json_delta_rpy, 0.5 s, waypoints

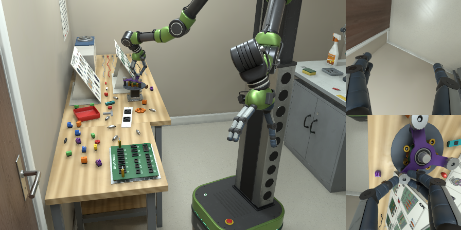R 393 -633 952, 6 0 -100, 100 5 6, 17, tips 0 -17 145, 12 17 147, -12 16 146. L 532 686 1181, 33 34 -88, -94 6 -33, 126, tips 0 75 145, 12 -74 147, -12 -74 147. Base. Camera 1100 1330 1654, -39 -81 -43, -90 43 1

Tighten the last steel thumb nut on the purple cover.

{"right": {"position": {"x": -0.4, "y": 0.5, "z": 0.3}, "rotation": {"roll": 0.6, "pitch": -0.2, "yaw": -29.0}, "grip": 0.01, "thumb": {"thumb_x": 0.0, "thumb_y": 8.8, "thumb_z": -3.0}, "index": {"index_x": 0.0, "index_y": -9.0, "index_z": -2.9}, "middle": {"middle_x": 0.0, "middle_y": -7.4, "middle_z": -2.4}}, "left": {"position": {"x": 0.2, "y": -0.3, "z": 0.1}, "rotation": {"roll": -0.1, "pitch": 0.0, "yaw": 0.0}}}
